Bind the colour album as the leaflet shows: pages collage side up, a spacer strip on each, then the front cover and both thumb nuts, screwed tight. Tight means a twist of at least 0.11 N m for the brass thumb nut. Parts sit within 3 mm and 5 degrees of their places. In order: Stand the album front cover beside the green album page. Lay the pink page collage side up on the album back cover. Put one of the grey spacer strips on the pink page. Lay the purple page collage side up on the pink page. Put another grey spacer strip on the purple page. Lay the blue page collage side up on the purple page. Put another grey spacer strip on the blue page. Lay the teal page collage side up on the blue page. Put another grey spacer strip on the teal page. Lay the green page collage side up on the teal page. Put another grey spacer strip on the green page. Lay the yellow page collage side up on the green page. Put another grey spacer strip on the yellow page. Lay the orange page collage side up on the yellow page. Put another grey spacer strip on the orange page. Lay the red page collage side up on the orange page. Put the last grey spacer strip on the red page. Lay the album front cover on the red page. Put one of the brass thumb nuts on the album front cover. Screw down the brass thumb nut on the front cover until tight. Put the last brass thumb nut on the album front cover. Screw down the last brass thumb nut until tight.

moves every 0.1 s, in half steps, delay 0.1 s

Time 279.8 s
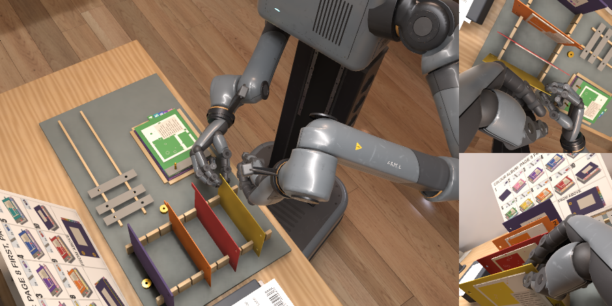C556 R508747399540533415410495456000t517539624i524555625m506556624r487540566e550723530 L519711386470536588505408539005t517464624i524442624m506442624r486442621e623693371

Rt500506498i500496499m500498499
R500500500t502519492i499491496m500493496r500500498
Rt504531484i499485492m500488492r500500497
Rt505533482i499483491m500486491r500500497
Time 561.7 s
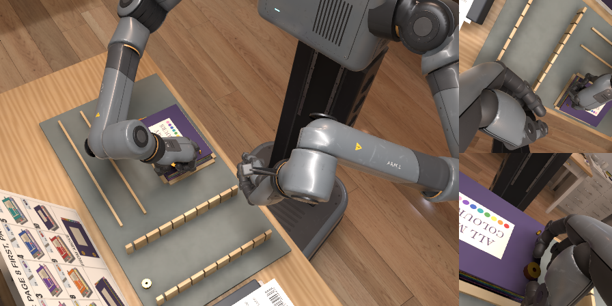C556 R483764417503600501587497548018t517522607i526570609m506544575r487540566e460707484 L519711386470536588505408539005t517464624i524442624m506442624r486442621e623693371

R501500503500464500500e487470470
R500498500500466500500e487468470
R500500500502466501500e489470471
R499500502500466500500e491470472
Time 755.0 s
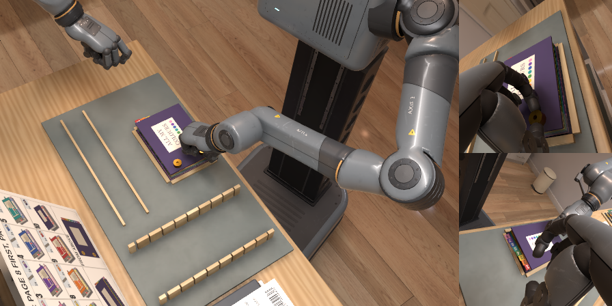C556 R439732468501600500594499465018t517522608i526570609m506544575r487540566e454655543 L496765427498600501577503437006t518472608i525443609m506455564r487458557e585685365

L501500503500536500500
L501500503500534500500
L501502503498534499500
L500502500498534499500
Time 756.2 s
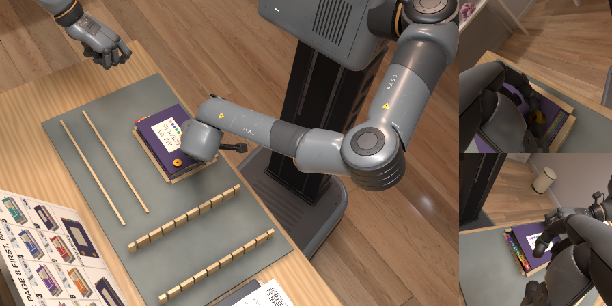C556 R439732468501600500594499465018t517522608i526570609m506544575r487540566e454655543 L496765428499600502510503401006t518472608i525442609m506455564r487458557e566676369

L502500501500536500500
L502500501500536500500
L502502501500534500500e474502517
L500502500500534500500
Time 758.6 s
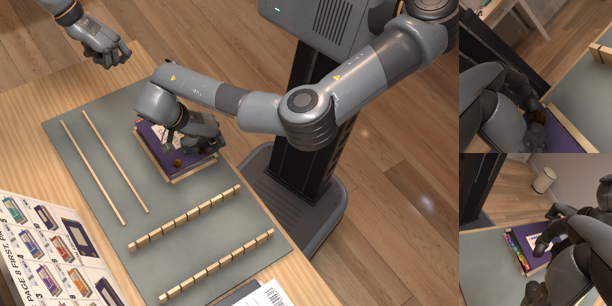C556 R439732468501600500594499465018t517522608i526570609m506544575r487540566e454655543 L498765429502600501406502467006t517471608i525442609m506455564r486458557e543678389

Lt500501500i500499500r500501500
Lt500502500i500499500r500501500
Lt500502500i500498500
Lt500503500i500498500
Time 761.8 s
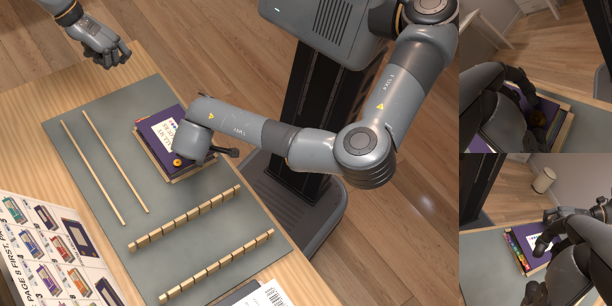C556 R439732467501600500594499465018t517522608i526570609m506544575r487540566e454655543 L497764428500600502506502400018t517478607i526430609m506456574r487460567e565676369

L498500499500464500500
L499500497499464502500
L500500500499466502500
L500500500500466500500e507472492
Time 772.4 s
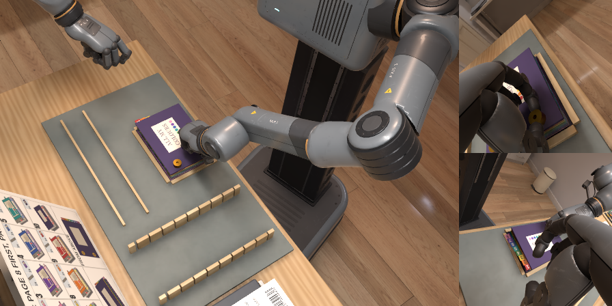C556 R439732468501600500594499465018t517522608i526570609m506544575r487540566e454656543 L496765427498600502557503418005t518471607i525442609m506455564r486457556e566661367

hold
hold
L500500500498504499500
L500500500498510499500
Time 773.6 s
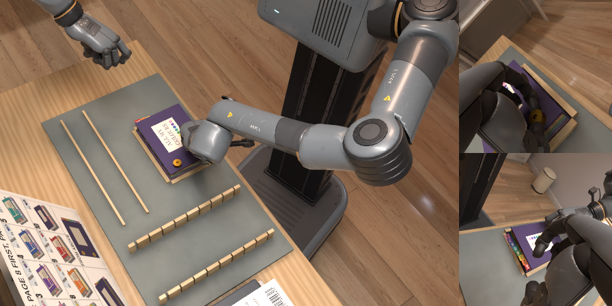C556 R439732467501600500594499465018t517522608i526570609m506544575r487540566e454656543 L496765428498600502534503406006t519471608i525442609m506455564r486457556e567668367

L502500501500506500500
L502500501500512500500e494504503
L502500501500518500500
L502500501500522500500
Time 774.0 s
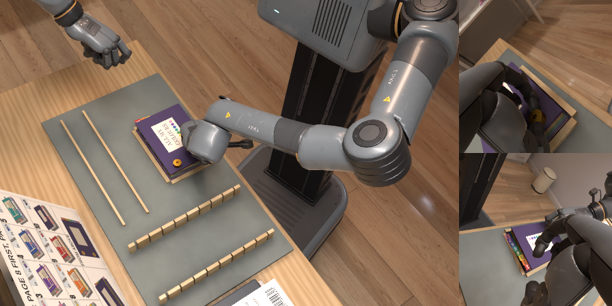C556 R439732467501600500594499465018t517522608i526570609m506544575r487540566e454656543 L496765428498600502528503404006t519471608i525442609m506455564r486457556e566670367

L502500501500524500500
L502500501500524500500
L502500501500520500500t499491497i499512493
L502500501498514499500
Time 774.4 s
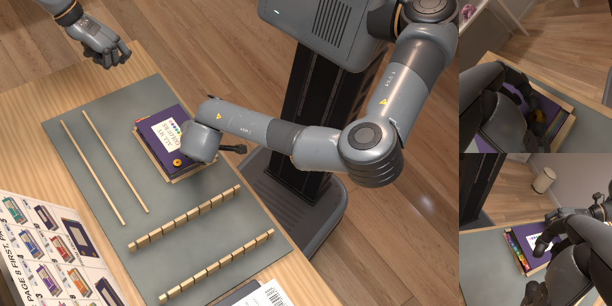C556 R439732468501600500594499465018t517522608i526570609m506544575r487540566e454656543 L496765428499600503514503401006t519471608i525441609m506455564r486457556e565672368

hold
L500500500500504500500
hold
hold
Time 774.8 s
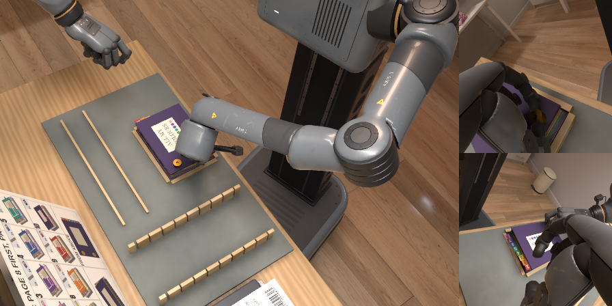C556 R439732468501600500594499465018t517522608i526570609m506544575r487540566e454656543 L496765428499600502508502400006t519472608i525442609m506455564r486457556e564673369

L502500501500506500500
L502500501500510500500
L501500503500516500500
L501500503500522500500
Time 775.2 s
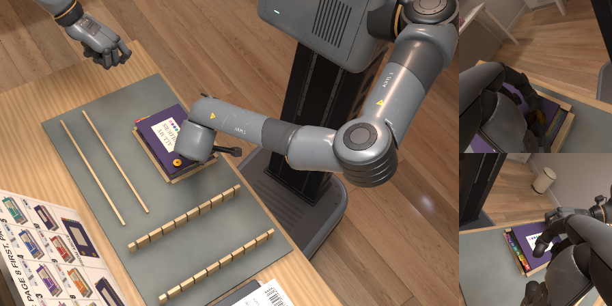C556 R439732468501600500594499465018t517522608i526570609m506544575r487540566e454656543 L496765428499600503503503400006t519472608i525442609m506455564r486457556e563674370

L501500503500524500500e481504512
L499500502500524500500e480500514
L500500500500520500500e484502512
L500500500498514499500e489504507
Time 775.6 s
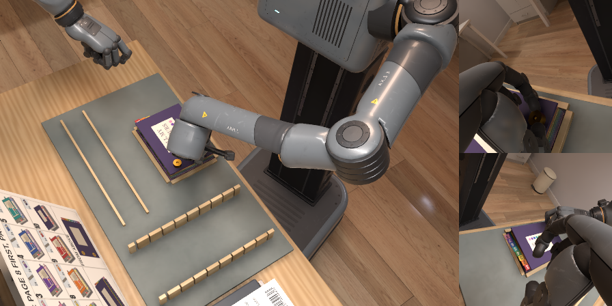C556 R439732467501600500594499465018t517522608i526570609m506544575r487540566e454656543 L497765429500600503488503401007t519472608i525442609m506455564r486457556e561675372

L500500500498508499500
hold
hold
hold
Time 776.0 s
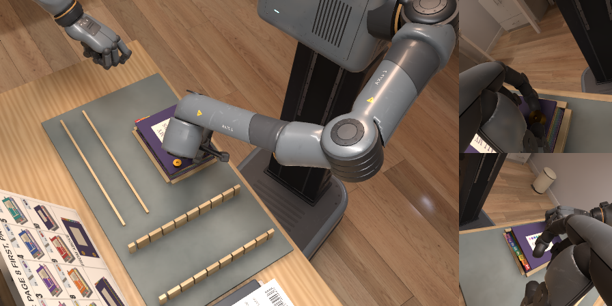C556 R439732468501600500594499465018t517522608i526570609m506544575r487540566e454656543 L497765429500600503481503402006t518472608i525442609m506455564r486457556e559676373

Lt500488495i499514491
Lt501487494i499515490
Lt501486494i499516490
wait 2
L500500500500504500500
L500500500500510500500
L500500500500518500500
L501500498500522500500
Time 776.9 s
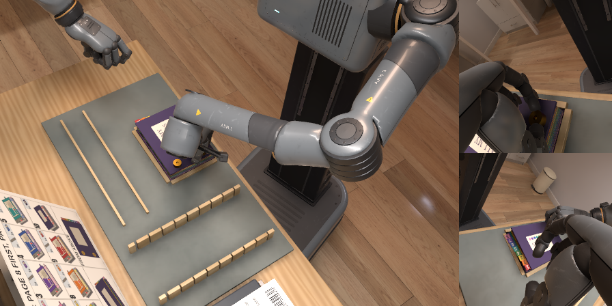C556 R439732468501600500594499465018t517522608i526570609m506544575r487540566e454656543 L497765429500600503478503402006t517472608i525442609m506455564r486457556e558676373

L501500498500518500500
L501500498500514500500
hold
hold
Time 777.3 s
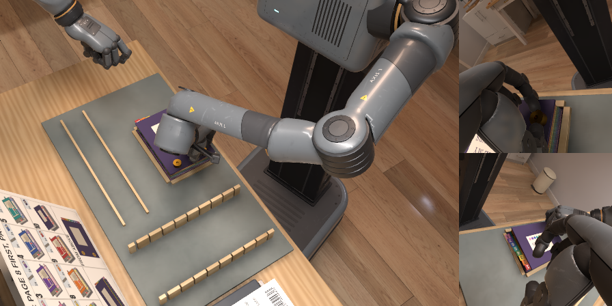C556 R439732468501600500594499465018t517522608i526570609m506544575r487540566e454656543 L497765429501600503465503406006t517471608i525442609m506455564r486457556e556677375

L503502499499504502500
L503502499499508502500
L504502498500512500500
L504500498500516500500
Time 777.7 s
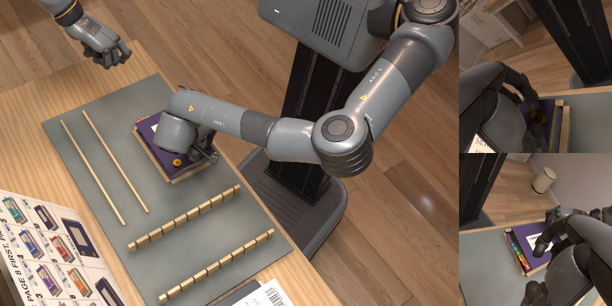C556 R439732468501600500594499465018t517522608i526570609m506544575r487540566e454656543 L497765429500600503462502407005t517471608i525442609m506455564r486457556e556677376

L504500498500514500500
L504500498498510499500
hold
hold
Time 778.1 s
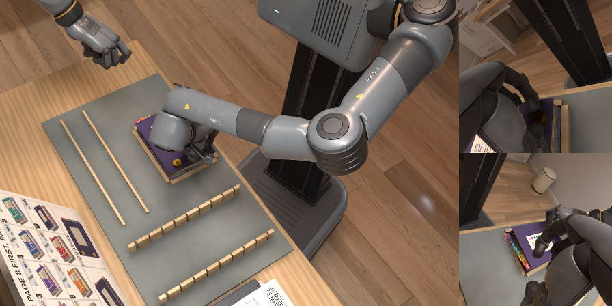C556 R439732468501600500594499465018t517522608i526570609m506544575r487540566e454656543 L497765429501600503454503411005t517471608i525443609m506455564r486457556e554678377

L502500497500504500500e495494502
L502500497500508500500
L504500498500510500500
L504500498500512500500
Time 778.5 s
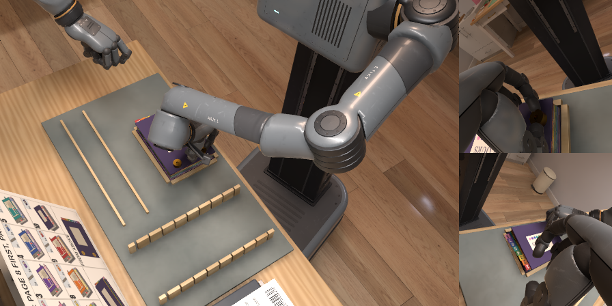C556 R439732468501600500594499465018t517522608i526570609m506544575r487540566e454656543 L497765429501600503451503413005t517471608i525442609m506455564r486457556e553677378

L502500497500512500500
L502500497500510500500
hold
hold
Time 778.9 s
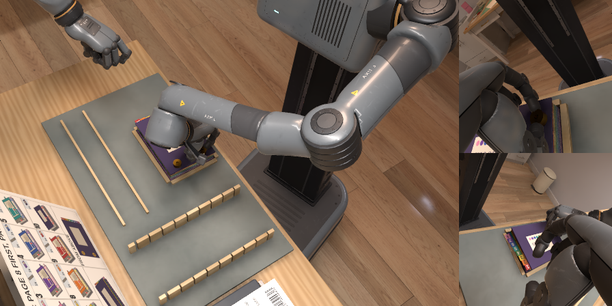C556 R439732468501600500594499465018t517522608i526570609m506544575r487540566e454656543 L497765429501600503445503417006t517471608i525442609m506455564r486457556e552678379

hold
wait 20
L502500497498504499500
L502500497498508499500
L504502498499512502500
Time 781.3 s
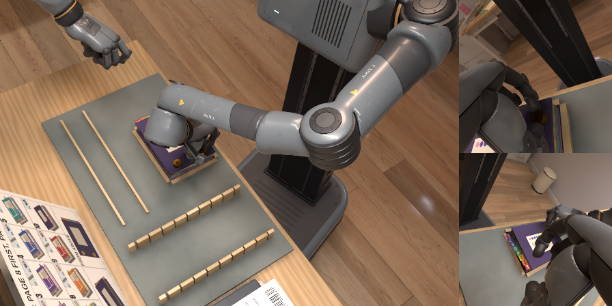C556 R439732468501600500594499465018t517522608i526570609m506544575r487540566e454656543 L497765429501600503444503417006t517471608i525442609m506455564r486457556e551678379

L504502498499514502500
L505500496500512500500
L503500495500508500500
L503502495500506500500
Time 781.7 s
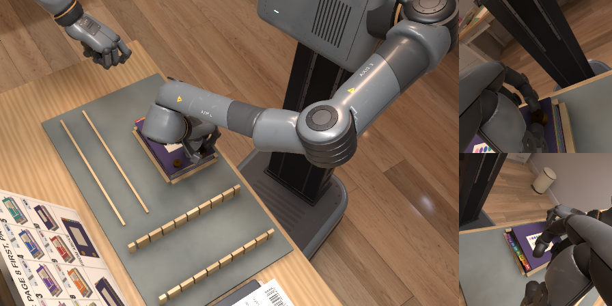C556 R439732468501600500594499465018t517522608i526570609m506544575r487540566e454656543 L497765430501600502437503422006t517471608i525442609m506455564r486457556e550678381

hold
hold
hold
L503502495500504500500
L503502495500506500500
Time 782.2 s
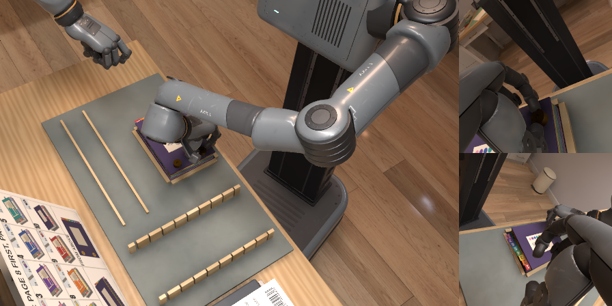C556 R439732468501600500594499465018t517522608i526570609m506544575r487540566e454656543 L497765430501600502436503423006t517471608i525442609m506455564r486457556e550678381

L503502495500510500500
L503502495500514500500
L504502493500512500500
L504502493500510500500
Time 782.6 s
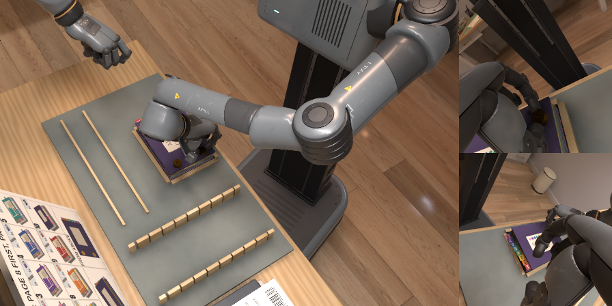C556 R439732468501600500594499465018t517522608i526570609m506544575r487540566e454656543 L497765430501600503430503428006t517471608i525442609m506455564r486457556e548678382

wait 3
Lt503490496i499512493
Lt501496499i500504498
Lt500501500i500499500
Lt500502500
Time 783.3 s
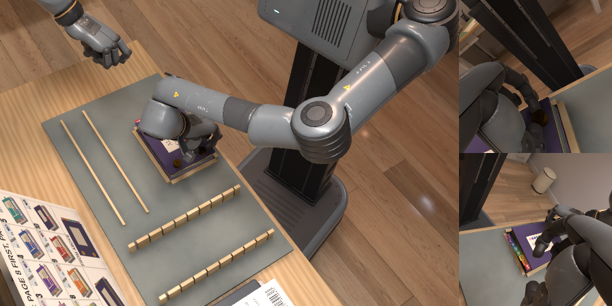C556 R439732468501600500594499465018t517522608i526570609m506544575r487540566e454656543 L497765430502600503428503430005t515471608i525443609m506455564r486457556e548678383

Lt500503500i500498500
Lt500503500i500498500
Lt501505500i501494499m500500502r500501502
Lt501507501i501488499m500501506r500502506
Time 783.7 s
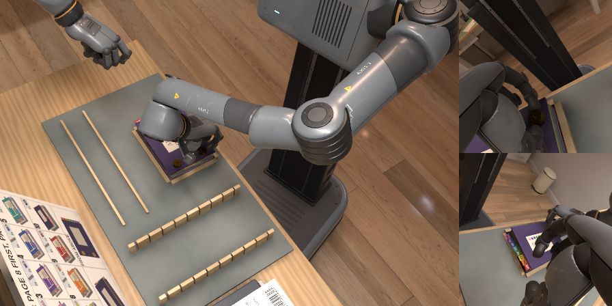C556 R439732467501600500594499465018t517522608i526570609m506544575r487540566e454656543 L497765429501600502428503430010t515474608i525439610m506455564r486457556e548678382

Lt502503500i501491499m500500506r500503506
Lm500500506r500502506
Lt501499499i500500501m500500505r500501505
Li500501500m500500504r500500504
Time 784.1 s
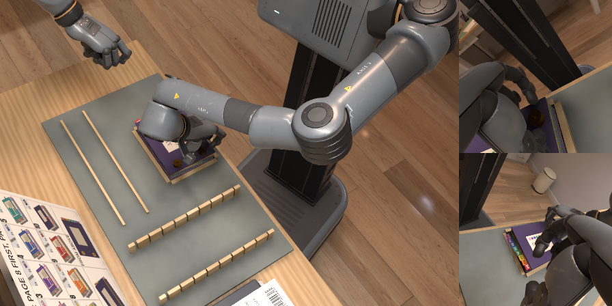C556 R439732467501600500594499465018t517522608i526570609m506544575r487540566e454656543 L497765429501600502428503430019t517478608i526429609m506456571r487460563e548678382

L502498501i500501500
L502494501500496500500e499490497
L500492500500492500500m500500501
L500490500500488500500
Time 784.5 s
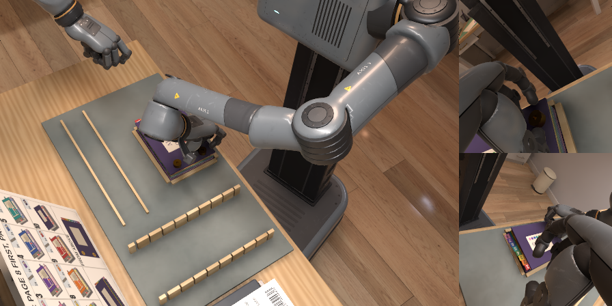C556 R439732468501600500594499465018t517522608i526570609m506544575r487540566e454656543 L498764429502600502430503429018t517478607i526430609m506456574r487460566e548677382

L501488503500486500500
L500486500500484500500
L498484499500482500500
L498486496500482500500
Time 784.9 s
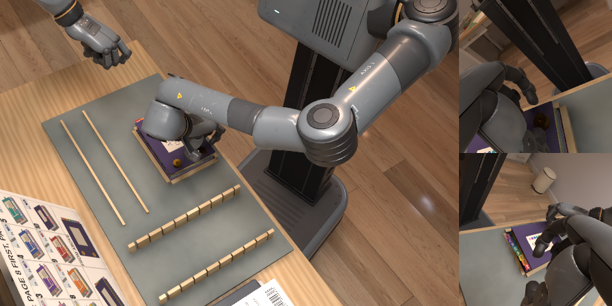C556 R439732468501600500594499465018t517522608i526570609m506544575r487540566e454656543 L497762429501600502438503422018t517478607i526430609m506456575r487460566e551675379

L498490496500480500500
L494494494500474500500
L491496492500468500500e518492485
L487498490500466500500e518492485
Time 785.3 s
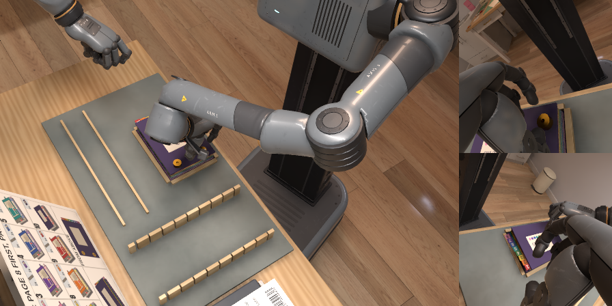C556 R439732468501600500594499465018t517522608i526570609m506544575r487540566e454656543 L497760428501600502450502413018t517478607i526430609m506456575r487460566e553675377

L485500489500464500500e518496485
L487500490500464500500e521496484
L487498490502464501500e520494486
L487500490502464501500
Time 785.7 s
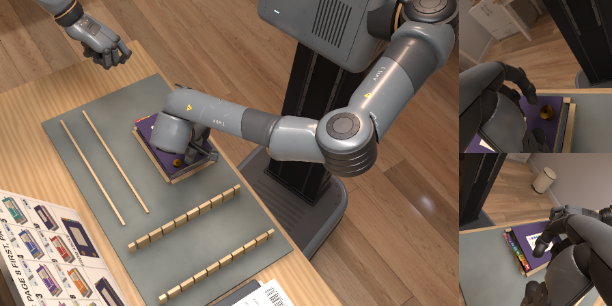C556 R439732468501600500594499465018t517522608i526570609m506544575r487540566e454656543 L494760426501600502475502403018t517478607i526430609m506456575r487460566e557674374

L487500490500466500500
L487500490499466502500
L487500490499464502500
L487500490500464500500
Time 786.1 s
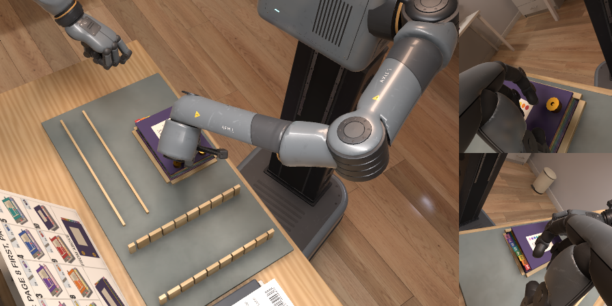C556 R439732468501600500594499465018t517522608i526570609m506544575r487540566e454656543 L490759424499600502505502400018t517478607i526430609m506456575r487460566e562672370

L487500490500464500500e510484490
L487498490502464501500e510478490
L487498490502466501500
L487498490499466502500
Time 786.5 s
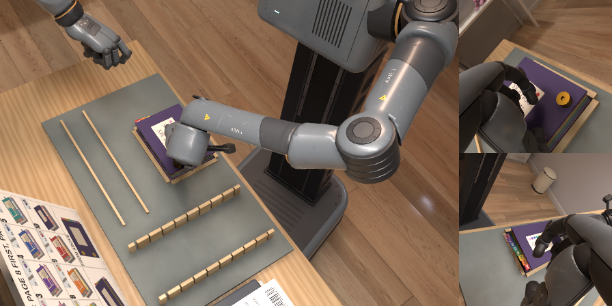C556 R439732467501600500594499465018t517522608i526570609m506544575r487540566e454656543 L488760422499600502528503404018t517478607i526430609m506456575r487460566e564669368

L489500491500464500500
L488500489500464500500
L488500489499464502500
L485500489499464502500e473438515
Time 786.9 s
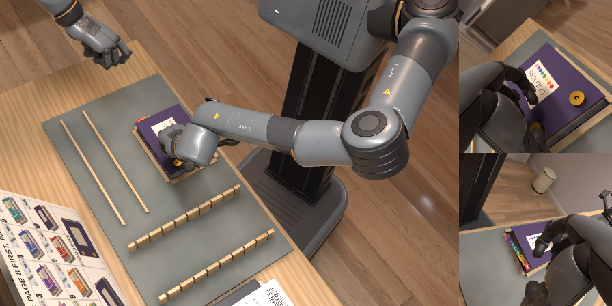C556 R439732468501600500594499465018t517522608i526570609m506544575r487540566e454656543 L484759419499600502556502417018t517478607i526430609m506456575r487460566e564661368

L487500495500466500500e451416534
L491502500500470500500e412382579
L495502497500474500500e400382611
L494500487497474501500e421416607
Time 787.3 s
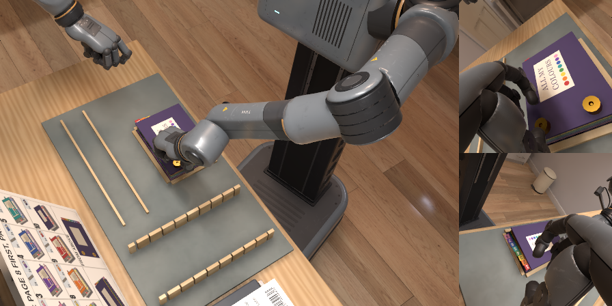C556 R439732467501600500594499465018t517522608i526570609m506544575r487540566e454656543 L482760418498600502574503432018t517478607i526430609m506456575r487460566e548640383

L498502492500476500500
L499506493500476500500e466478559
L502506497500476500500e472484553
L502506501500480500500e476488546
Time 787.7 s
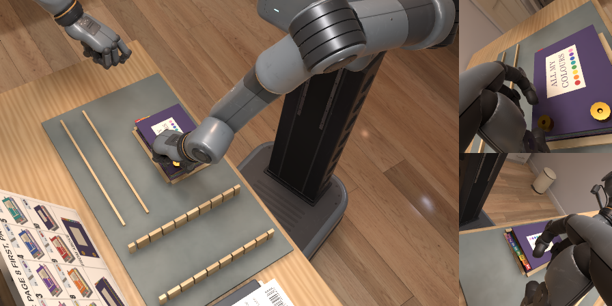C556 R439732468501600500594499465018t517522608i526570609m506544575r487540566e454656543 L482761417498600501585503447018t517478607i526430609m506456575r487460566e540633396

L501504503498484499500e481492538
L499504502498490499500
hold
hold
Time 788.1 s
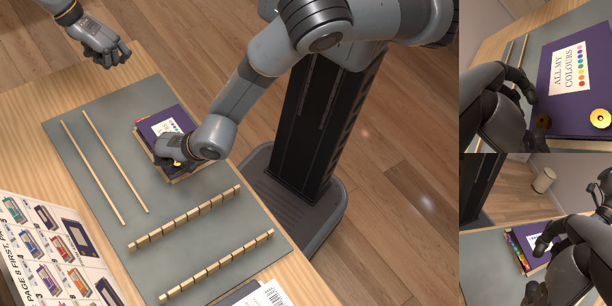C556 R439732468501600500594499465018t517522608i526570609m506544575r487540566e454656543 L482761417498600501590502456018t517478607i526430609m506456575r487460566e537632401

hold
L502502501
L501504503
L501508503
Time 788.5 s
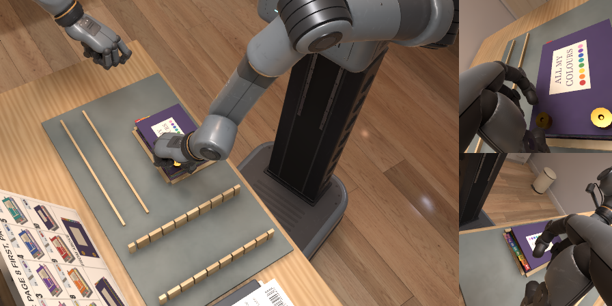C556 R439732467501600500594499465018t517522608i526570609m506544575r487540566e454656543 L482762417498600501590502456018t517478607i526430609m506456575r487460566e537633402

L500510500
L501510498
L501510498e498510495
L500508500e501510489
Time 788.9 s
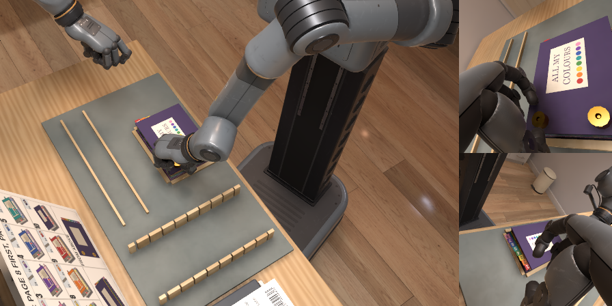C556 R439732468501600500594499465018t517522608i526570609m506544575r487540566e454656543 L482764417498600501590502456018t517478607i526430609m506456575r487460566e536634402

L500506500e503508490
Le503504495
hold
hold
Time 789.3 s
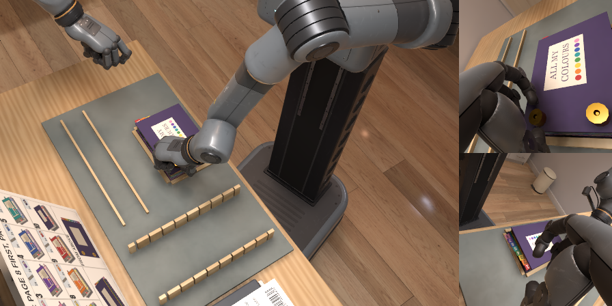C556 R439732467501600500594499465018t517522608i526570609m506544575r487540566e454656543 L482765417498600501590502456018t517478607i526430609m506456575r487460566e537636400

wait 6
Lt500496500i499505500
hold
Lt500496500i499505500
Li499505500
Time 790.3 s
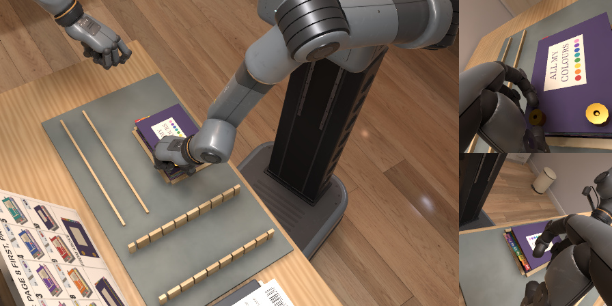C556 R439732468501600500594499465018t517522608i526570609m506544575r487540566e454656543 L482765417498600501590502456013t517475607i526434609m506456575r487460566e537636400

Lt500498500i499505500
Lt500501500i499505500
Lt500503500i499505500
Lt500501500i500501500
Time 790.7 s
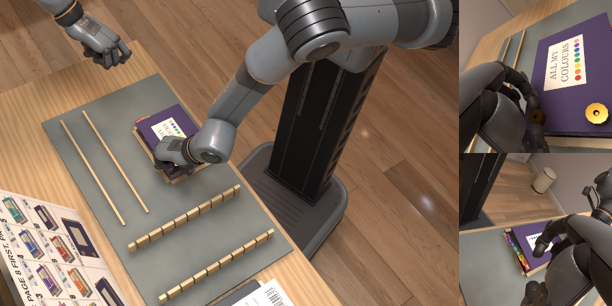C556 R439732468501600500594499465018t517522608i526570609m506544575r487540566e454656543 L482765417498600501590502456009t517474607i525440609m506456575r487460566e537636400

Lt501495499i500503498m500500499r500500499
Lt501490497i499507495m500500497r500500497
Lt501487496i499510494
Lt501489496i499510494m500500497r500500497
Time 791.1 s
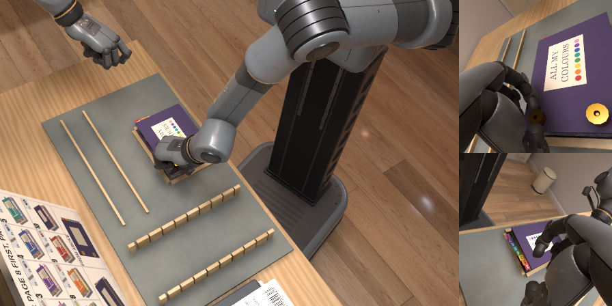C556 R439732468501600500594499465018t517522608i526570609m506544575r487540566e454656543 L482765417498600501590502456006t517472607i525441608m506456574r487460565e537636400

Lt501489496i499512494m500500497r500500497
Lt502489496m500500497r500500497
Lm500500497r500500497
Lm500500497r500500497
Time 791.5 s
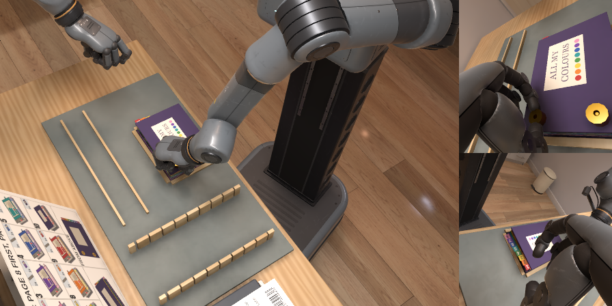C556 R439732468501600500594499465018t517522608i526570609m506544575r487540566e454656543 L482765417498600501590502456005t517471607i525441609m506456570r487460561e537636400

hold
Lm500500497r500499498
hold
hold
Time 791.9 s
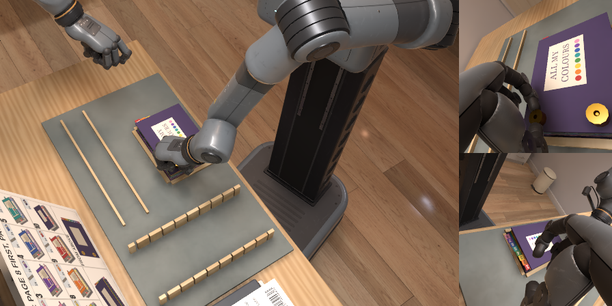C556 R439732468501600500594499465018t517522608i526570609m506544575r487540566e454656543 L482765417498600501590502456005t517471607i525441609m506456565r487459558e537636400

L500500500500504500500m500499498r500499499
L500500500500510500500
L499500502500516500500
L501500503500520500500
